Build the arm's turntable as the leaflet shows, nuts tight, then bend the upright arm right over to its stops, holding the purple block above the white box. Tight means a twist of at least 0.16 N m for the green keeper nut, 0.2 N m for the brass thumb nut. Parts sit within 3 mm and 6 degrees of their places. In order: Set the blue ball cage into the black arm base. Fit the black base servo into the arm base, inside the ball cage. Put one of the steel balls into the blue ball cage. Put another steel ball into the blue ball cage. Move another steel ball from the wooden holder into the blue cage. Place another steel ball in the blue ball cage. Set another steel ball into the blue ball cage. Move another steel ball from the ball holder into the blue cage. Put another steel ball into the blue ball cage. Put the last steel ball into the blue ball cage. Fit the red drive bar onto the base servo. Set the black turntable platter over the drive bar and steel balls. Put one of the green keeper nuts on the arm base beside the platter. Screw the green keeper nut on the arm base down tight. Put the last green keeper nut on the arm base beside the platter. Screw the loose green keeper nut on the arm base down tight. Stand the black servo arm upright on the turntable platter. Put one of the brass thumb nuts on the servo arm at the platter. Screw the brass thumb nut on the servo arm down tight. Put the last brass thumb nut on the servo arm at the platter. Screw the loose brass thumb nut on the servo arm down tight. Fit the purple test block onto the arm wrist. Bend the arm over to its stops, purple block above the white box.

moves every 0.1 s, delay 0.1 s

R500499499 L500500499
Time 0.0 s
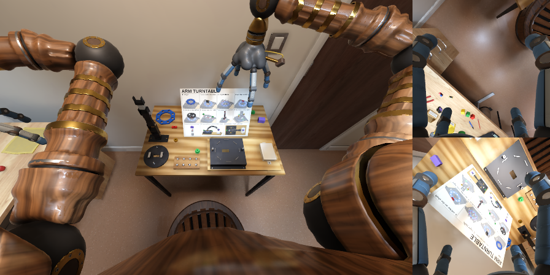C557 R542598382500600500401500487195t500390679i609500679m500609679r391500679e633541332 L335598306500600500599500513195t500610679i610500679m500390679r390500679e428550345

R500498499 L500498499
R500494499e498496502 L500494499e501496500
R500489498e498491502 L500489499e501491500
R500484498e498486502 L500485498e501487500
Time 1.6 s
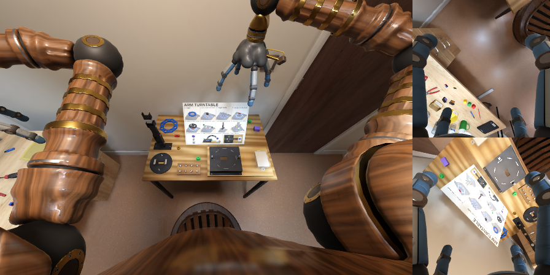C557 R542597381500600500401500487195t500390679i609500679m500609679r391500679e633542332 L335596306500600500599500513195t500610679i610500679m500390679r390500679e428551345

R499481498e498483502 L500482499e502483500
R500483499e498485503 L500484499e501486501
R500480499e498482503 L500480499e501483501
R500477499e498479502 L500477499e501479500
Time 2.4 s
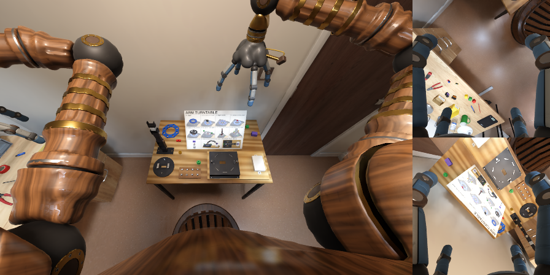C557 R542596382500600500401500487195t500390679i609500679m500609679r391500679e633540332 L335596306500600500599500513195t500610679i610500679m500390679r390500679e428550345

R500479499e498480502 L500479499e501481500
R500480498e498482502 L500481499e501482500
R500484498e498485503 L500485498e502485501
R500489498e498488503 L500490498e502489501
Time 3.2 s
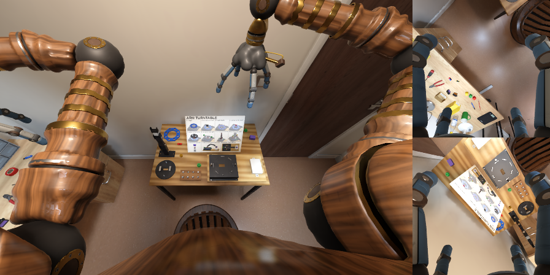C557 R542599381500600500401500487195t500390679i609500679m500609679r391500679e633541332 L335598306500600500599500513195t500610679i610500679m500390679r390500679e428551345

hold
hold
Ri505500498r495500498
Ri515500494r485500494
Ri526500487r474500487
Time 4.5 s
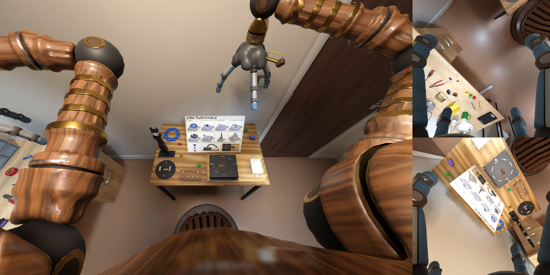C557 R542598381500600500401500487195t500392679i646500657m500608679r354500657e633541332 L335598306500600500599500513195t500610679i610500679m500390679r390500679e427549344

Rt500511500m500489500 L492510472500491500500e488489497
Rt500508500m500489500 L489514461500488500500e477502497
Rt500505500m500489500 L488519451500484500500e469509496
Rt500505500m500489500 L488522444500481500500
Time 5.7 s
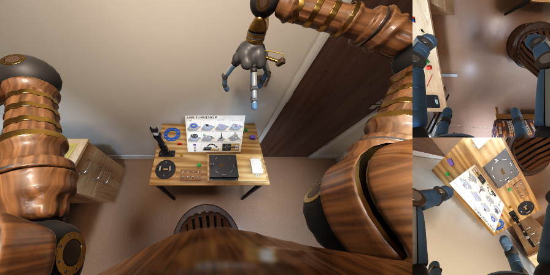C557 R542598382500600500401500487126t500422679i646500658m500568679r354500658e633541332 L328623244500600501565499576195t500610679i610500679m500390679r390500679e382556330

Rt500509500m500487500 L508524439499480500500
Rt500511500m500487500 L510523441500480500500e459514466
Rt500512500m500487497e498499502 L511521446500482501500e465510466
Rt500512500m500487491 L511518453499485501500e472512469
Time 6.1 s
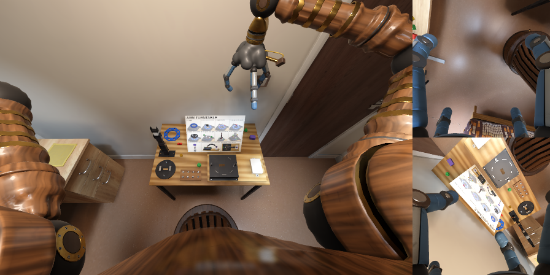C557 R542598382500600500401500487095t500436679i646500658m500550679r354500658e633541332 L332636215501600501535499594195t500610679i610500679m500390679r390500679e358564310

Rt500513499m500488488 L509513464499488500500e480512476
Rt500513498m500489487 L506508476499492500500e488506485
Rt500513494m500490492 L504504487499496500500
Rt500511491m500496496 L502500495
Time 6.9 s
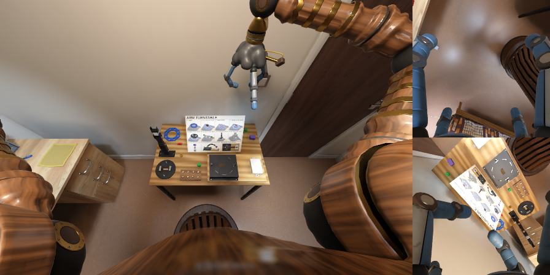C557 R542598382500600500401500487043t500468665i646500658m500530663r354500658e633541332 L335641201500600500519500598195t500610679i610500679m500390679r390500679e350567301

R502499498t500497500
R503499497t500501496i501500499m500501501r499500499 L502499498
Rt500505495
Rt500504498
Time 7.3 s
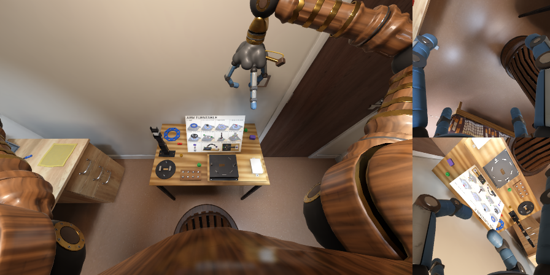C557 R542598381500600500401500487042t500467664i642500661m500529663r358500661e633541332 L335641200500600500519500598195t500610679i610500679m500390679r390500679e350567301

R501499499t500503500
hold
R503499497t500501500i503500497r497500497
R509497490
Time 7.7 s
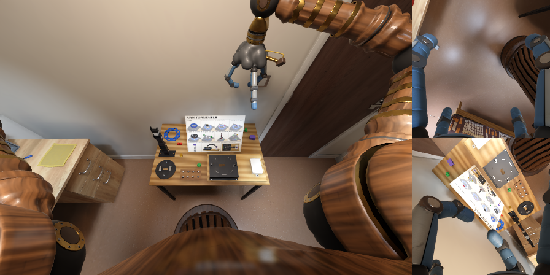C557 R542598381500600500401500487038t500471663i644500660m500529663r356500660e634541332 L335641200500600500519500598195t500610679i610500679m500390679r390500679e350567301

R516493481
R525489469e523496476
R533486460e529495467
R538485455i504500496e532496460 L502499498
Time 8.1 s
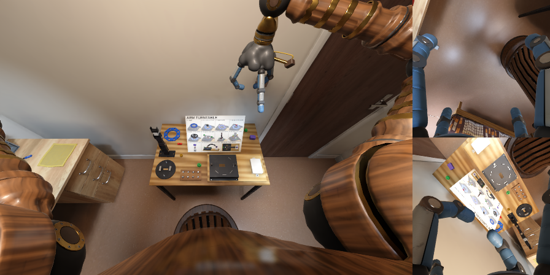C557 R549595374500600500401500487038t500471663i643500660m500529663r357500660e640540325 L336641200500600500519500598195t500610679i610500679m500390679r390500679e350567301

R539484454r496500496e532498456
R538484456e529485449
R534486460e523478448
R526489468e516486460
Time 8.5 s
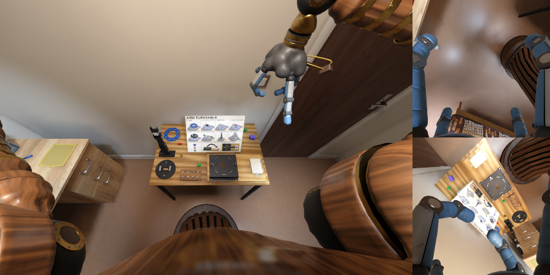C557 R566588353500600501401500487038t500471663i643500660m500529663r357500660e657534298 L335641201500600500519500598195t500610679i610500679m500390679r390500679e350567302

R517493478e510497476
R509496490
hold
hold
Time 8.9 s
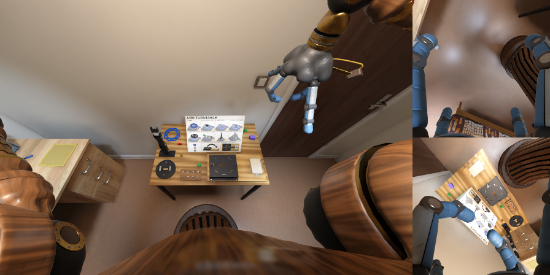C557 R572585346500600500401500487038t500471663i643500660m500529663r357500660e660534292 L335642201500600500519500598195t500610679i610500679m500390679r390500679e350567303

R500500499
hold
hold
hold
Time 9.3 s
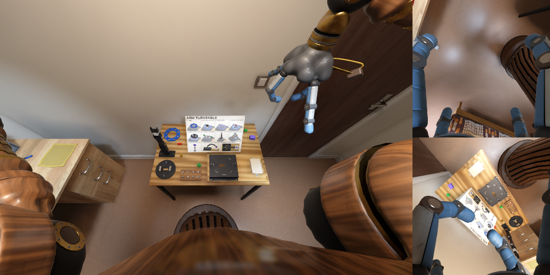C557 R572586345500600500401500487038t500471663i643500660m500529663r357500660e660534291 L335642201500600500519500598195t500610679i610500679m500390679r390500679e350567302

hold
hold
B500500502
B502502510
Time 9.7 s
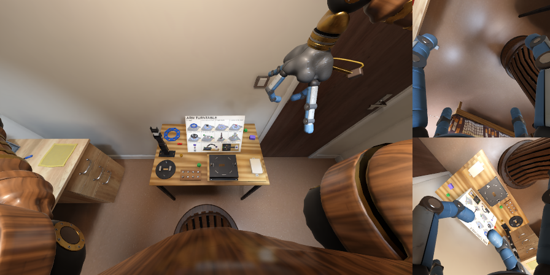C557 R572586346500600500401500487038t500471663i643500660m500529663r357500660e659534292 L335642201500600500519500598195t500610679i610500679m500390679r390500679e350567302

B505505525
B508508542
R496499499 B510510555
B512512563
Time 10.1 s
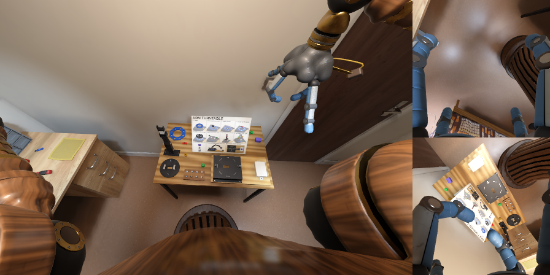C557 R572586346500600500401500487038t500471663i643500660m500529663r357500660e658534292 L335641201500600500519500598195t500610679i610500679m500390679r390500679e349567303

B512513566
B512513564
B510511558
B508509547
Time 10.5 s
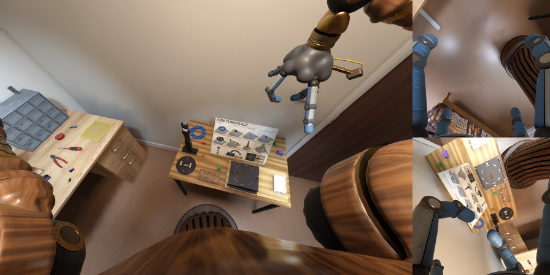C557 R572586345500600500401500487038t500471663i643500660m500529663r357500660e660533291 L336642200500600500519500598195t500610679i610500679m500390679r390500679e350567301

B506506532
B503503516
hold
hold
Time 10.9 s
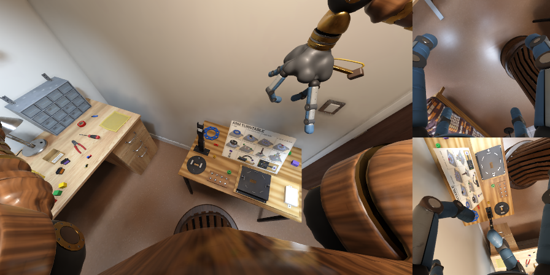C557 R573585345501600500401501487038t500471663i643500660m500529663r357500660e661533291 L336642200501600501519499598195t500610679i610500679m500390679r390500679e351567301

hold
hold
hold
R502506499500507500500
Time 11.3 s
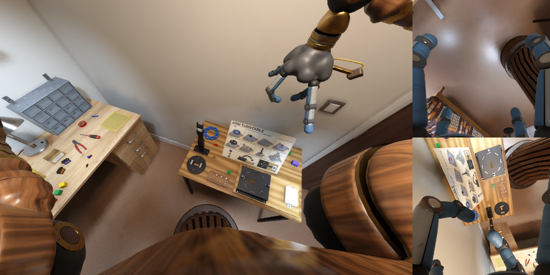C557 R572586345500600500401500487038t500471663i643500660m500529663r357500660e659533292 L335641201500600500519500598195t500610679i610500679m500390679r390500679e350567302

R506515499500514500500
R511528500500522500500
R514539500500529500500e506506489
R515546501501533500500e506507488
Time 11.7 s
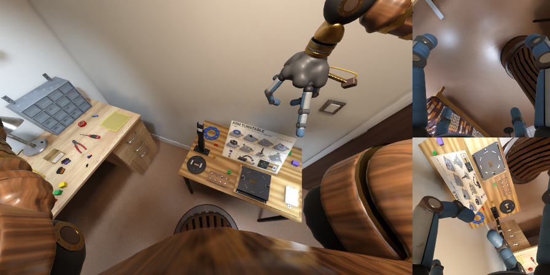C557 R575592346500600499400500507038t500471663i643500660m500529663r357500660e661535289 L335642201500600500519500598195t500610679i610500679m500390679r390500679e350567302

R513548502501535500500e506512492
R508546506501533500500e503514501
R503543511501531500500e499512510
R495540517501528500500
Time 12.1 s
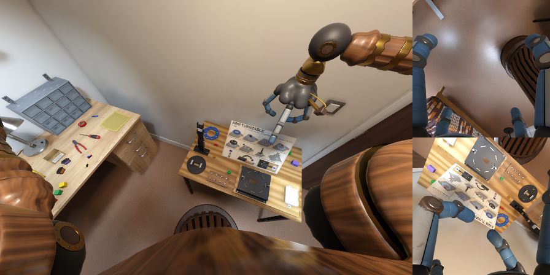C557 R579613348500600499417501555038t500471663i643500660m500529663r357500660e663540286 L335642201500600500519500598195t500610679i610500679m500390679r390500679e350567302

R488537523501526500500
R480533530501524500500
R474531536501523500500e479516548
R468527540501520500500e473515552
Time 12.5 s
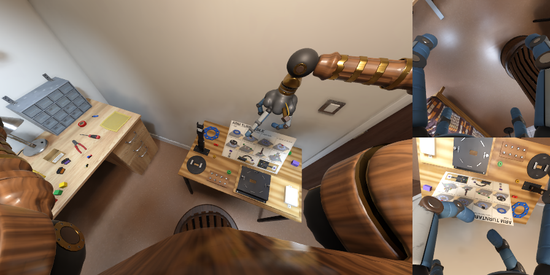C557 R575630358500600499446501584038t500471663i643500660m500529663r357500660e659546299 L335642201500600500519500598195t500610679i610500679m500390679r390500679e350567302

R465523541501517500500e470517551
R463521542501514500500e467517549
R462520542501512500500e462517548
R463522540501510500500e462517543
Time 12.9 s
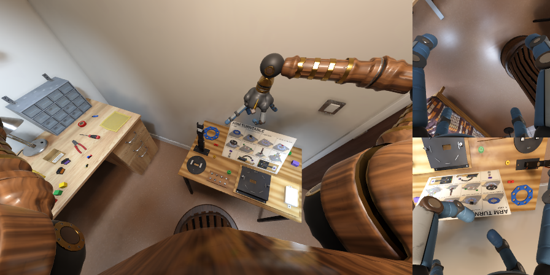C557 R560642376500600499471501596038t500471663i643500660m500529663r357500660e646553321 L335642200500600500519500598195t500610679i610500679m500390679r390500679e350567302

R464524538502508501500
R467528535502506501500
R469532531502504500500
R472537527502501500500e464524526
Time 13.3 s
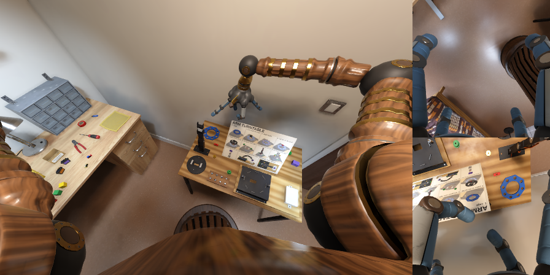C557 R543655395500600499485501599038t500471663i643500660m500529663r357500660e626565341 L336641200500600500519500598195t500610679i610500679m500390679r390500679e350567301

R474541524501498501500e465527522
R476547520501495501500e468532517
R479552515502492501500e469534514
R483556510502489501500e472534510
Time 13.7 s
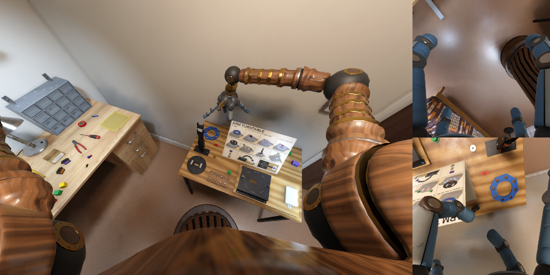C557 R533672404500600498483502599038t500471663i643500660m500529663r357500660e615574347 L336642200500600500519500598195t500610679i610500679m500390679r390500679e350567301

R486557506502487501500e474534507
R488558503502486500500e475535504
R490559501501486500500e475535502
R491559501501487501500e475534500
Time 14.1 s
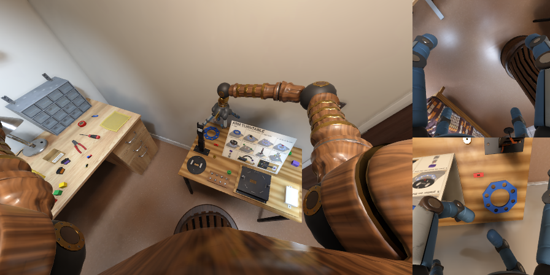C557 R525701408501600499464501593038t500471663i643500660m500529663r357500660e601592351 L336642200500600500519500598195t500610679i610500679m500390679r390500679e350567301

R491559501501487501500e472535499
R492556501501489501500e472534497
R494551500502491500500e473532496
R497540500502494500500e479525495
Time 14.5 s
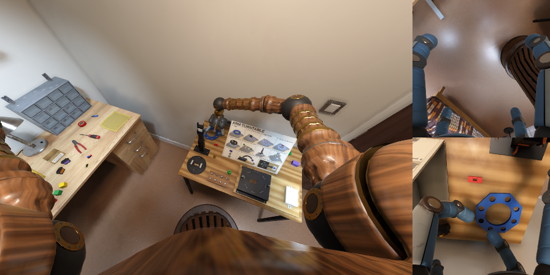C557 R522724408500600498450501586038t500471663i643500660m500529663r357500660e592603350 L336642200500600500519500598195t500610679i610500679m500390679r390500679e350567301

R499527499e485518496
R500512499
R501503499
hold
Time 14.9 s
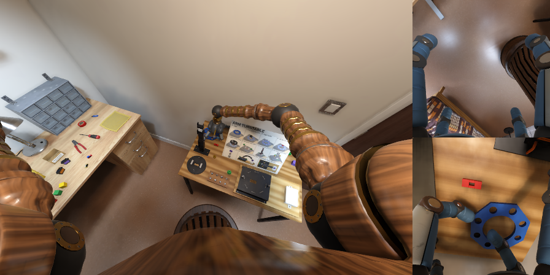C557 R521737409501600500445500584038t500471663i643500660m500529663r357500660e587611348 L336642200500600500519500598195t500610679i610500679m500390679r390500679e350567301

hold
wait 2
R500499500
R500499501
hold
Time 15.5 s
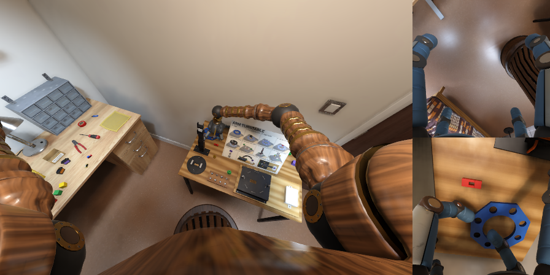C557 R521737409500600500445500584038t500471663i643500660m500529663r357500660e586611348 L336642200500600500519500598195t500610679i610500679m500390679r390500679e350567301

hold
R501499499
hold
R501505500
R502515502
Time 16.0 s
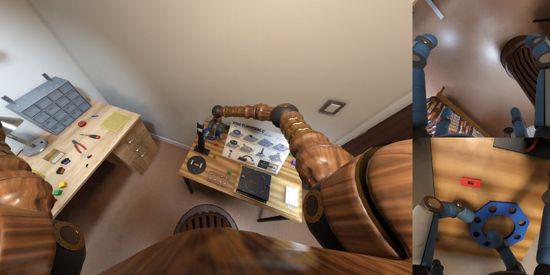C557 R521737410500600500445500584038t500471663i643500660m500529663r357500660e586612348 L336642200500600500519500598195t500610679i610500679m500390679r390500679e350567301

R501522501500499500500
R501521500
R501514499
R501505500
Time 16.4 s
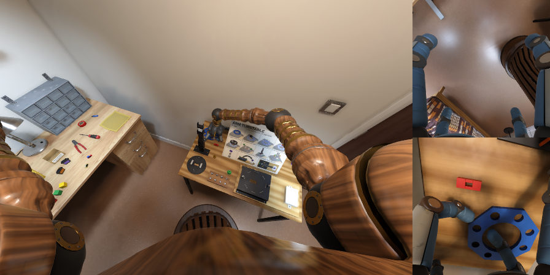C557 R521746410501600500445501583038t500471663i643500660m500529663r357500660e581618346 L336642200500600500519500598195t500610679i610500679m500390679r390500679e350567301

hold
hold
hold
R501500499
R501501499
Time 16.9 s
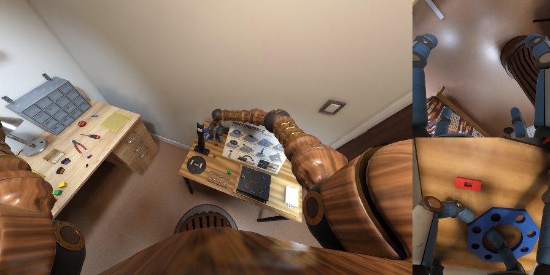C557 R521746410500600500445500583038t500471663i643500660m500529663r357500660e580618347 L336642200500600500519500598195t500610679i610500679m500390679r390500679e350567301

R501502498
hold
R501501499
hold
hold
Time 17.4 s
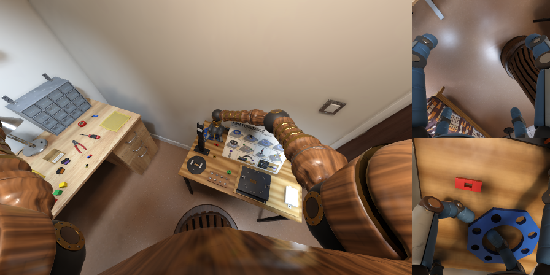C557 R521747410501600500444500583037t500471662i643500660m500528662r357500660e580618346 L336642200500600500519500598195t500610679i610500679m500390679r390500679e350567301

hold
Rt500504501i503500498m500496501r497500498
hold
Rt500504500m500496500
Rt500504500m500495500
Rt500504500m500495500
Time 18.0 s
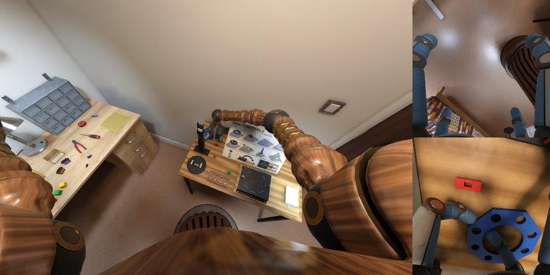C557 R521747411500600500444500583029t500476662i645500658m500524662r355500658e580618346 L336642200500600500519500598195t500610679i610500679m500390679r390500679e350567301

Rt500504500
Rt500501499i499500501m500498498r501500501
Rt500504497i494500505m500493495r506500505
Rt500507494i492500506m500488491r508500506
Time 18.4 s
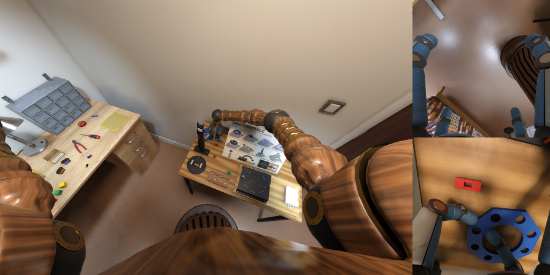C557 R521747411500600500444500583025t500478662i645500658m500522662r355500658e580618347 L336642200500600500519500598195t500610679i610500679m500390679r390500679e350567301

Ri492500506m500488492r508500506
Rt500508495i492500506m500487492r508500506
Ri492500506r508500506
hold
Ri492500506r508500505
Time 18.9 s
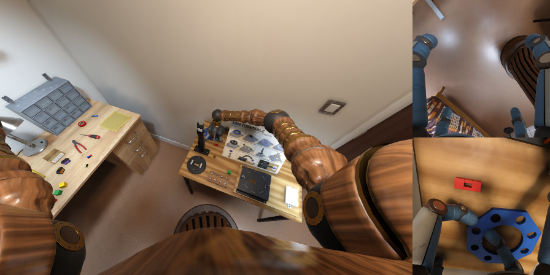C557 R521747410500600500444500583023t500479662i638500664m500522662r362500664e580618346 L336642200500600500519500598195t500610679i610500679m500390679r390500679e350567301

Rr508500505
R501497499
R501492499t500507495i492500505r508500505
R501484499i492500505r508500505
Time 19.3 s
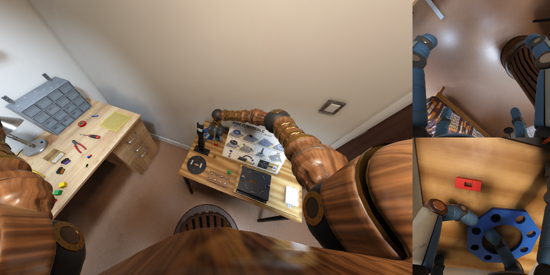C557 R521745410500600500444500583023t500479662i632500668m500522662r370500669e581617347 L336642200500600500519500598195t500610679i610500679m500390679r390500679e351567301

R501473499t500504497i492500505m500491494r508500505
R502460499500501501500t500502499i492500505m500494496r508500504e517478507
R504449499i491500505m500493496r508500504e522471508
R506442499499502500500t500503498i492500504m500492495r507500504e523468507
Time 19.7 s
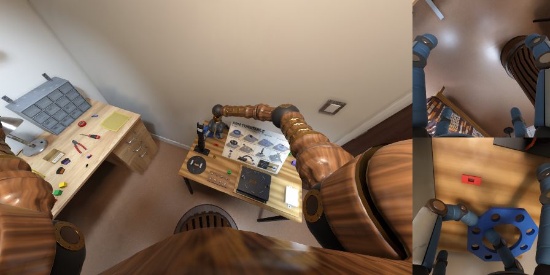C557 R521733410500600501445499584024t500479662i624500673m500522662r378500674e587612348 L336642200500600500519500598195t500610679i610500679m500390679r390500679e350567301

R508440499499503500500t500504497m499492494e522467506
R510440499499504500500t500505497i496500502m500494496r503500502e522467504
R513443499499505500500t500499503i528500482m500504505r472500481e521470502
R510464499t500500504m500502506r471500481e512481501
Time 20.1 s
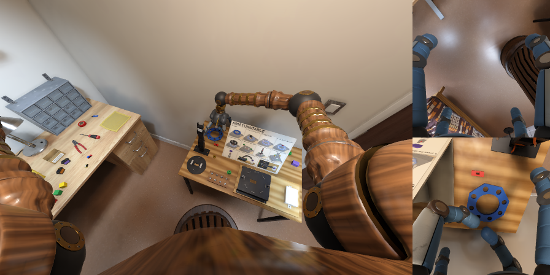C557 R525707410500600501449499586009t500484659i618500676m500513656r383500676e599596350 L336642200500600500519500598195t500610679i610500679m500390679r390500679e350567301

R505487499t500501503m500501505
Rt500504501m500497502
R501500499500500500500t500505500m500496500
R501499499t500505500m500495500r499500499
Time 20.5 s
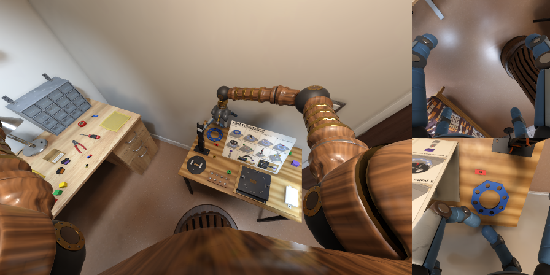C557 R526701410500600500451500587009t500485663i645500658m500514663r355500658e603591350 L336642200500600500519500598195t500610679i610500679m500390679r390500679e350567301

Rt500505500m500495500
Rt500505500m500495500
R498498500500502500500t500493500m500506500
R490495503500506500500t500486501m500513500
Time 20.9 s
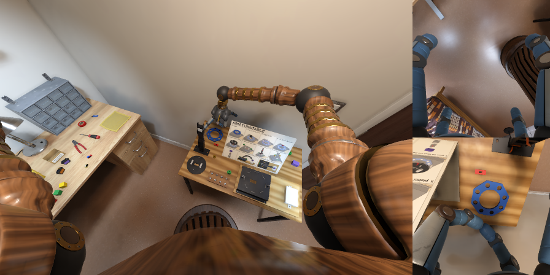C557 R526700410500600501452500588001t500490663i645500658m500510663r354500657e603591350 L336642200500600500519500598195t500610679i610500679m500390679r390500679e350567301

R479491507500511500500t500482500m500518500
R468486511500517500500t500488500m500514500
R460483513500522500500e461496514
R456480514500526500500e457494514
